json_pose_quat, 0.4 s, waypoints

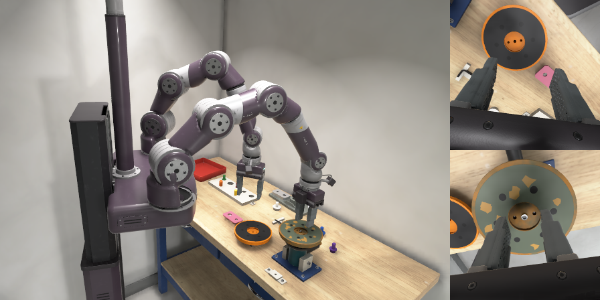R 515 -141 185, 0 0 -100, 32 -95 0, 39. L 377 36 209, 1 0 -100, -80 60 -1, 66. Base. Camera -33 -990 787, 27 90 -35, 96 -27 4
{"right": {"position": [0.515, -0.141, 0.185], "rotation": [0.001, 0.986, 0.164, -0.003], "gripper": 0.039}, "left": {"position": [0.377, 0.036, 0.209], "rotation": [0.002, -0.447, 0.895, -0.003], "gripper": 0.066}, "base": [0.000, 0.000, 0.000]}

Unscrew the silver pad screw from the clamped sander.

{"right": {"position": [0.506, -0.143, 0.148], "rotation": [0.001, 0.986, 0.168, -0.003], "gripper": 0.014}}
